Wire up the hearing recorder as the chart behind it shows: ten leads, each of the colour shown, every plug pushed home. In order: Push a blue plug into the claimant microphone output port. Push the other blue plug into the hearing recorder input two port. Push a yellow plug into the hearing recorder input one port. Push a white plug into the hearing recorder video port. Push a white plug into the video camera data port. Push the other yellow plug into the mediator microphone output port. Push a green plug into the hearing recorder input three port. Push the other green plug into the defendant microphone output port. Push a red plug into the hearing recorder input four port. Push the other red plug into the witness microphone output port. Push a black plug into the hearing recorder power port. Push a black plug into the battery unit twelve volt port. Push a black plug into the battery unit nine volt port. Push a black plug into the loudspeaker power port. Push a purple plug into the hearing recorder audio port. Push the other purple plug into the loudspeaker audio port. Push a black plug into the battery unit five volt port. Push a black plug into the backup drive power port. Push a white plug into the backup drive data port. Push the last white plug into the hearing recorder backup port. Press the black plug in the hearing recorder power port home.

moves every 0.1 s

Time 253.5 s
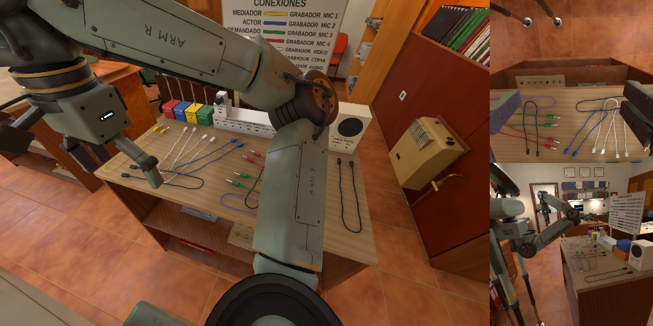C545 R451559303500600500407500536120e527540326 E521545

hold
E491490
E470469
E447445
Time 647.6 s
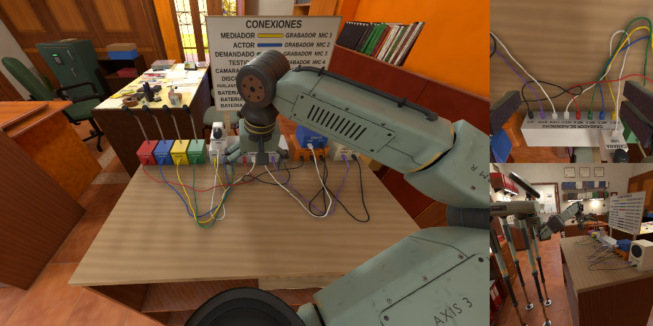C541 R509584341499598521400500496120e580547277 E500541

R500501500500498500460
R500501500500496500460
R500500500500494500460
R500500500501493500460
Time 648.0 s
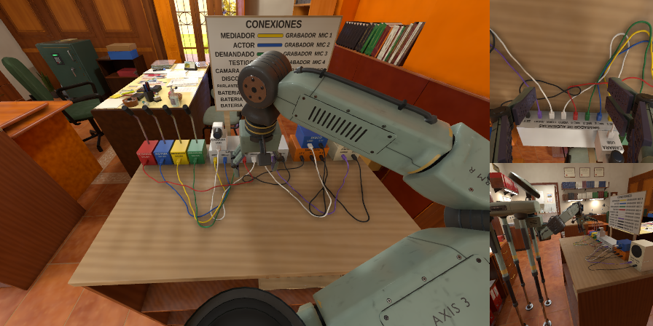C541 R509584341498598521400500490086e581549278 E500541

R500500500500492500460
R500500499500492500460
R500500500500492500460
R500500500500492500468
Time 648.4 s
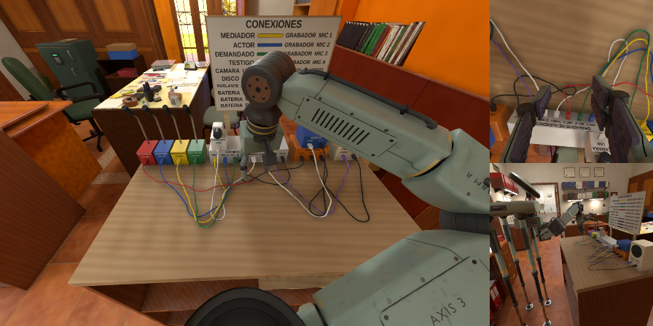C541 R509584341496598521402500479049e582552278 E500541

R500500500500492500500
R500500499500493500500e501503500
R500500499500494500500
R500500500500495500500
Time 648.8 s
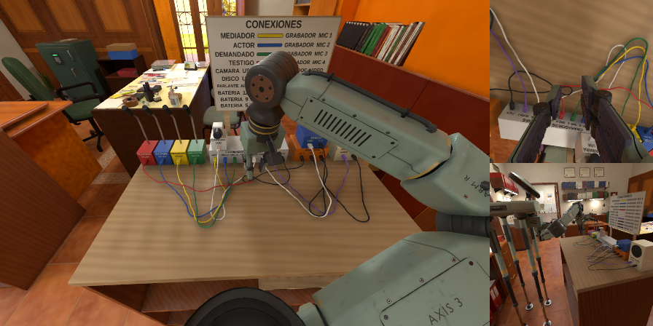C541 R509584341494598520405500469026e582554279 E500541

hold
R500500500500498500500
hold
hold
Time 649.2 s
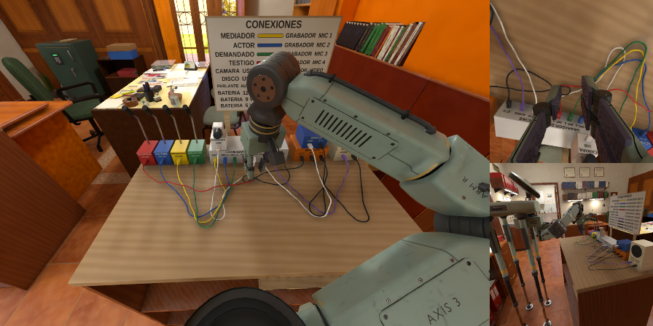C541 R509584341493598520406500465026e583555279 E500541

hold
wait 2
R501501503
R503502506500501500500
R506505510499502500500
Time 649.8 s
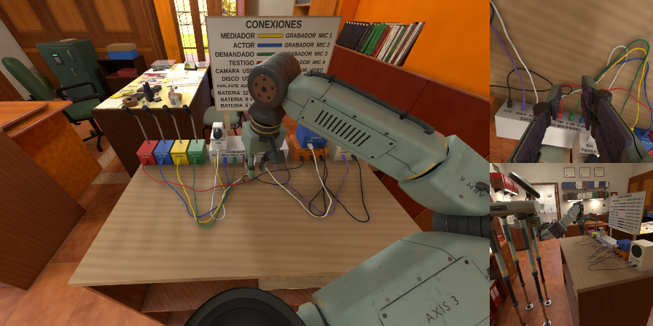C541 R510585342493598520406500466026e583555279 E500541

R509507514499503500500
R513509520499504500500
R515511523500504500500e499503504
R516513525499505500500
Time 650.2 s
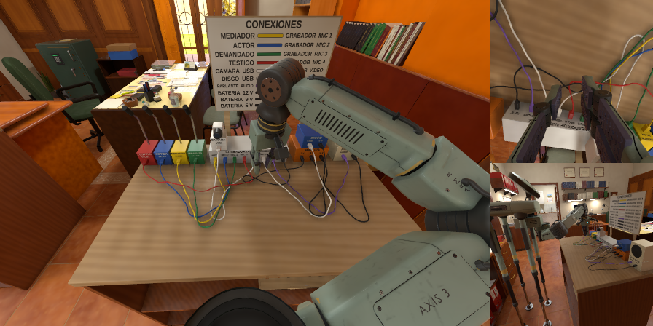C541 R515589351494598519404499471026e582557281 E500541

R517514526499505499500
R517514526499505499500
R518514526500505499500
R519513526500505500500
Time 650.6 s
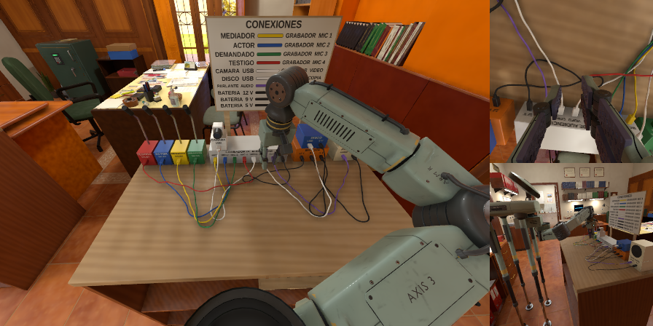C541 R522595361496598517402500479026e582559285 E500541

R519513527500505500500e497504508
R518513528499505500500
R517513527499505499500
R517512526500505499500
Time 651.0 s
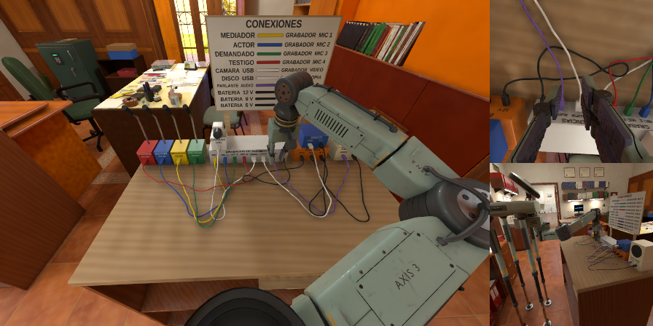C541 R530600373497599515401499486026e580561289 E500541

R518512526500505499500
R517512524500505500500
R515512522499504500500e495502511
R513511519500504499500
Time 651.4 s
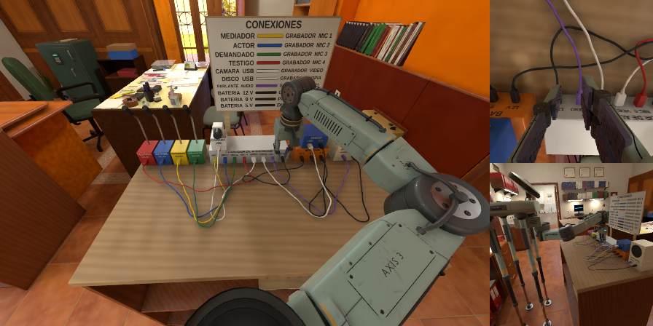C541 R537606383498599514400499492026e578565295 E500541

R511508518500503499500
R509507514500502500500
R507505511500502500500
R505504507
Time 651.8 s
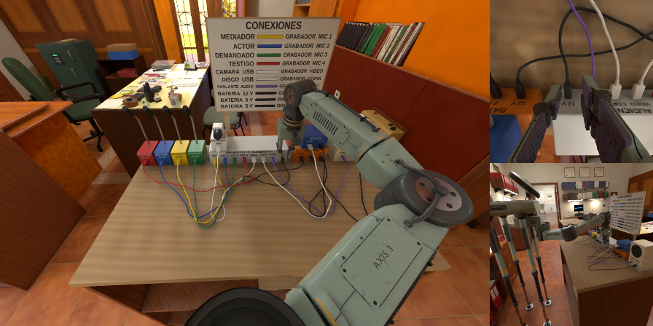C541 R540609388499599514400500496026e576566298 E500541

R503502505
hold
hold
hold
R500501500
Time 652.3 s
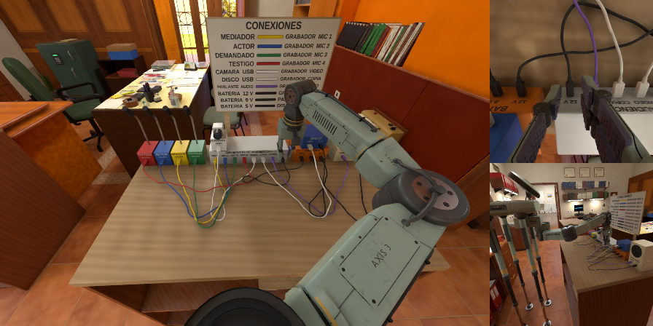C541 R541609389499599514400500496026e575566299 E500541

R500503500
R500506501
R500509501
R500511502
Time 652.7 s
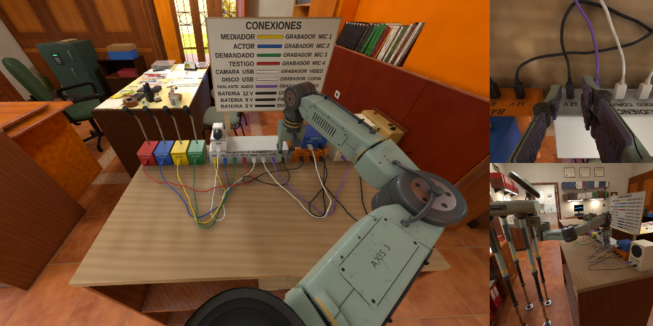C541 R541611389499599514400500496026e576568299 E500541

R500512502
R500512502
R500510502
R501508501
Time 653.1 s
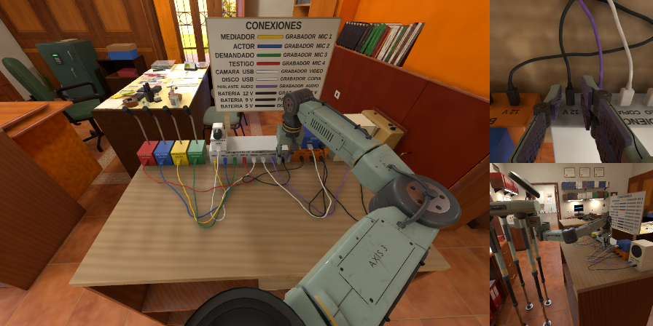C541 R541616390499599514400500496026e576570299 E500541

R501506501e499499500
R500504501
hold
R500500500
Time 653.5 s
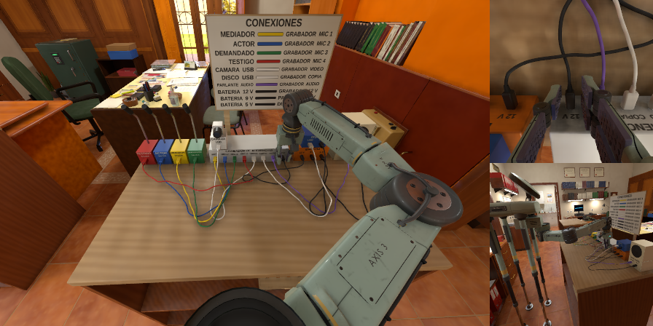C541 R541616391499599514400500496026e576569299 E500541

hold
hold
hold
R500500500500501500481
hold
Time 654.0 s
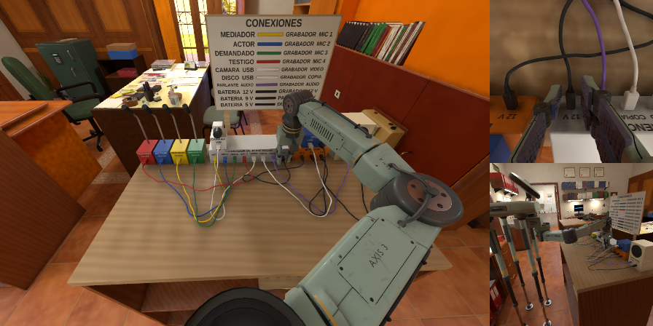C541 R541616391499599514400500496026e576569299 E500541

hold
hold
hold
hold
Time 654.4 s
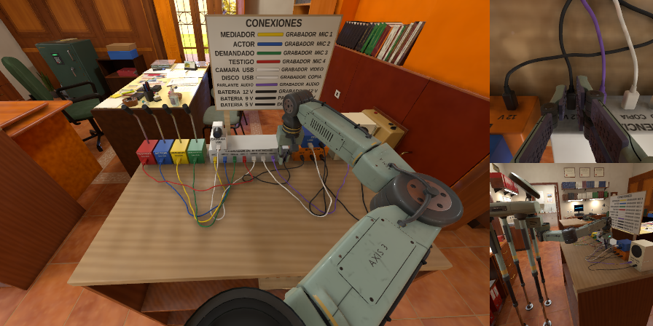C541 R541616391499599514400500496013e576569299 E500541

hold
hold
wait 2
R500499501
hold
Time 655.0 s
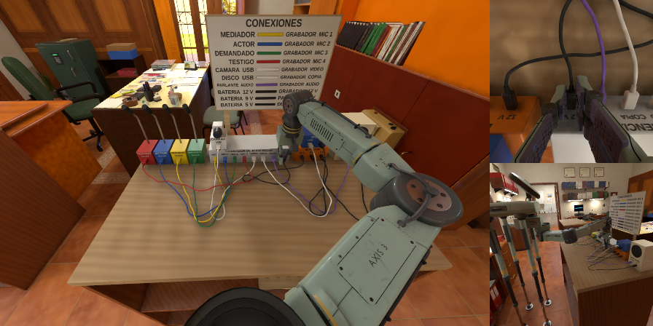C541 R541616391499599514400500496012e576569299 E500541

R500499502500499500500
R500499504
R500499505
R500500505
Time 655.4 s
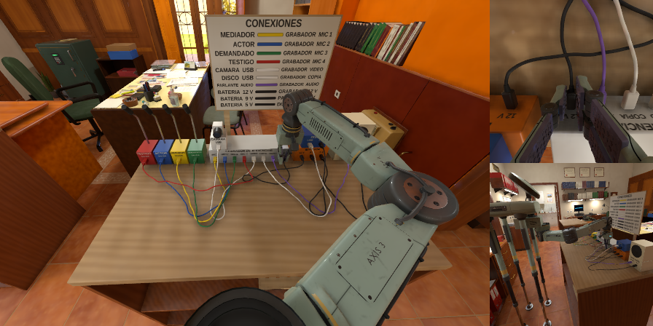C541 R541616391499599513400500495012e575569301 E500541

R500500506502500500500
R500500507
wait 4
R500500506
R500500505
R500500503
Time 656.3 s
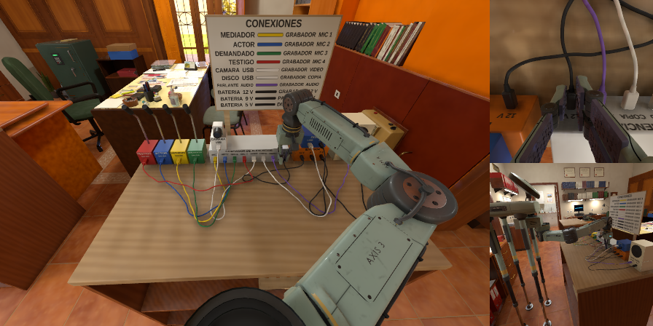C541 R541616391499599512400500495012e575569301 E500541

R500500502
R500500501
R500500500
R500500500501500500500
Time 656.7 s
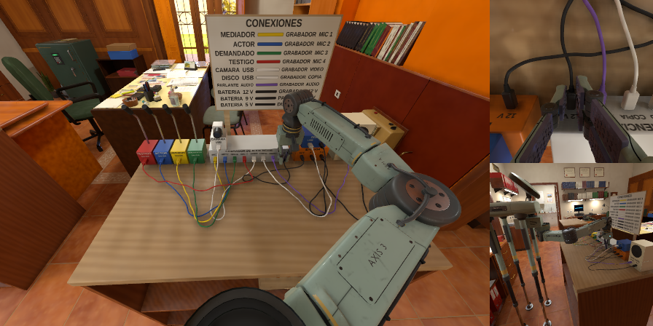C541 R541616391499599514400500495012e576569300 E500541

hold
hold
R500499500500500500514
hold
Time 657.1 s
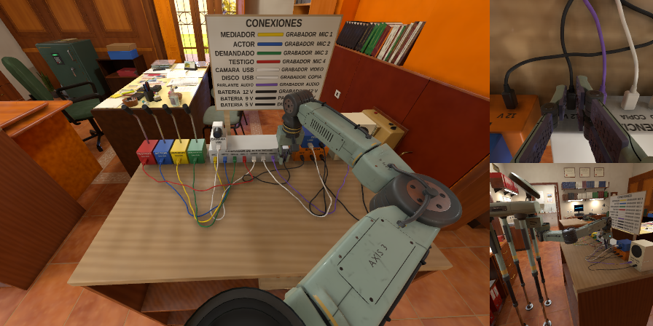C541 R541616391499599514400500495015e576569299 E500541

hold
hold
hold
hold
R500499499
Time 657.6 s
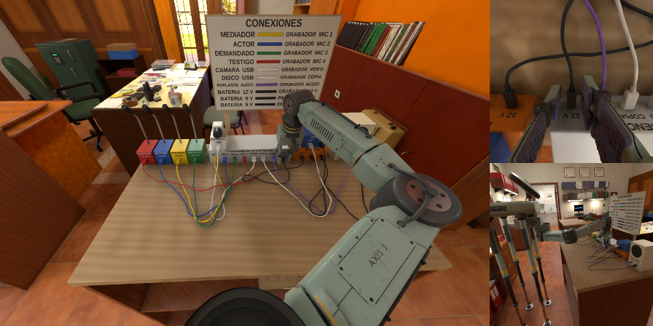C541 R541616391499599514400500495026e576569299 E500541

R500497499
R500493499
R500490499
R500487498
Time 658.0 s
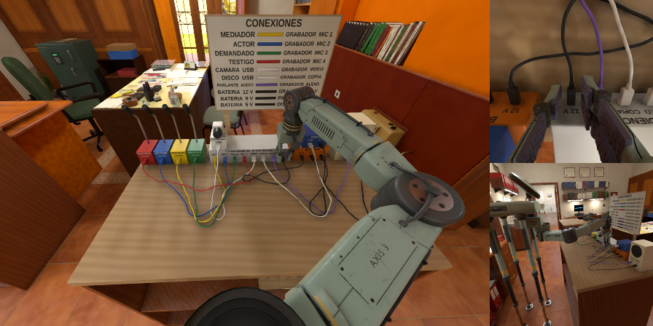C541 R541613390499599514400500495026e576568299 E500541

R500485497
R500486498
R500489498e500491499
R500492499
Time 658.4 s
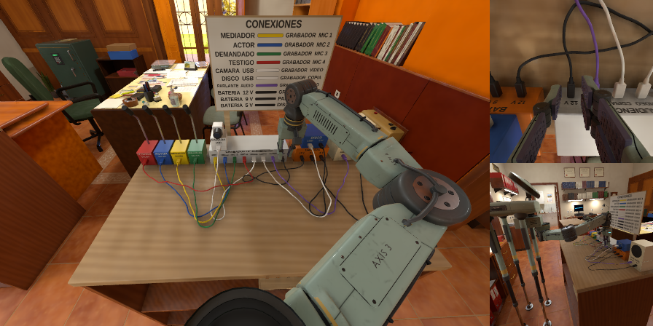C541 R541609389499599514400500495026e575566299 E500541

R501495500
hold
hold
hold
R500497498500500500540
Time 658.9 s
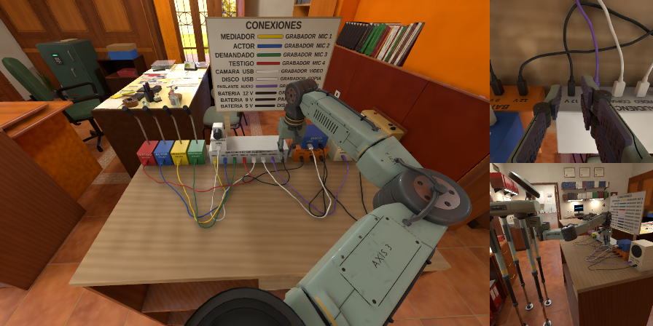C541 R541608389499599514400500495026e575566299 E500541

R501494495501500500540
R502489490501500500540
R503484486501501500540
R504479482501501500540
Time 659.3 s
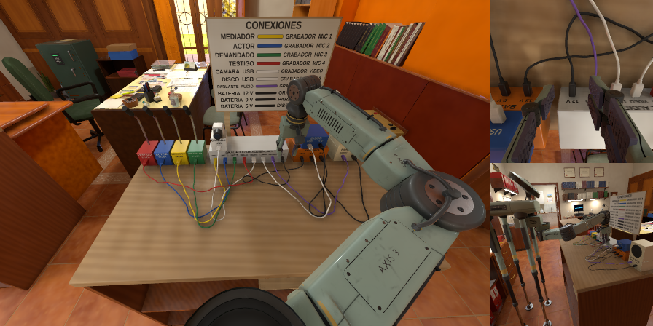C541 R542604386499599515400500495050e577564295 E500541

R504475478501500500540
R507474476501500500540e508487478
R511477476501501500540
R518481476501501500540
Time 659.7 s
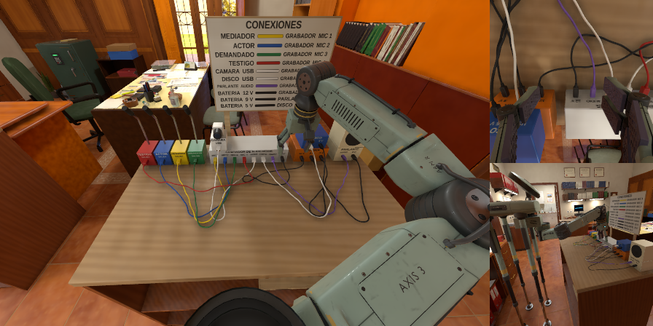C541 R545594376500598518400500496086e581559286 E500541

R524484477501500500534
R528490479
R529494480e509501475
R531496480
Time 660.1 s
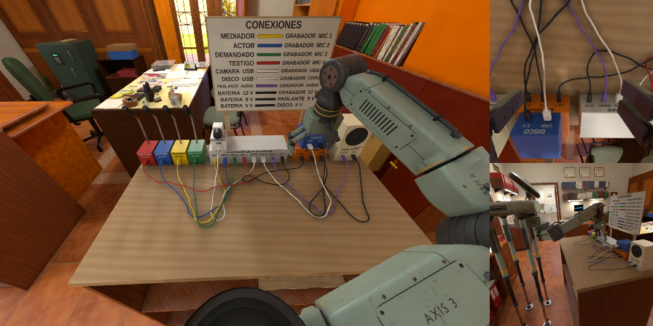C541 R556589367499598519400500496120e585559276 E500541

R532496480500500500500
R532497480e507504474
R532497480501501500500
R531496481
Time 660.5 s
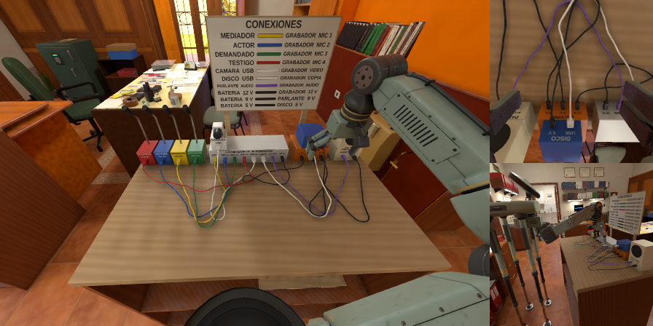C541 R569587359499598520400500496120e588561265 E500541

R530495481500500500500e504502478
R530495481500500500500
R530495481e501495476
R526497484501500500500e498489477
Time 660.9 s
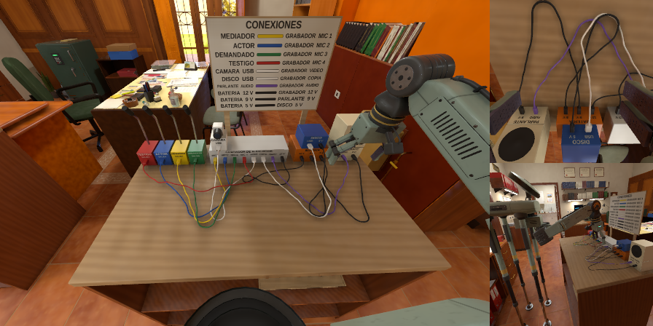C541 R581585351499598521400500496120e590561256 E500541

R521497486
R514498490
R509499494
R505500497
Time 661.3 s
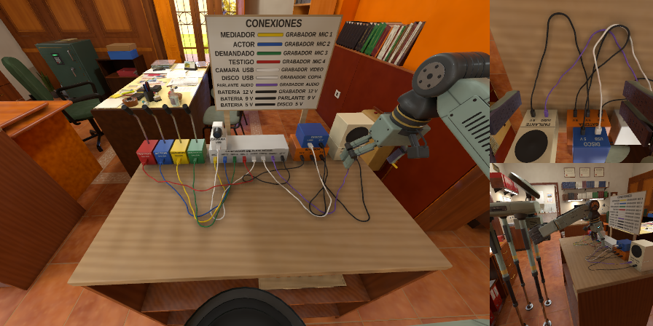C541 R588583346499598521400500496120e589559250 E500541

hold
hold
hold
hold
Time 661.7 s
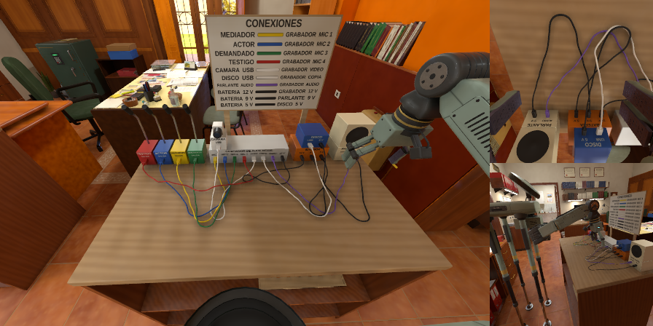C541 R589583346499598521400500496120e589559250 E500541

hold
hold
hold
hold
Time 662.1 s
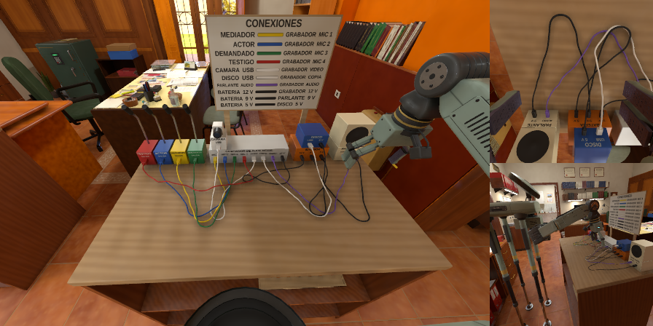C541 R589583346499598521400500496120e589559250 E500541

done
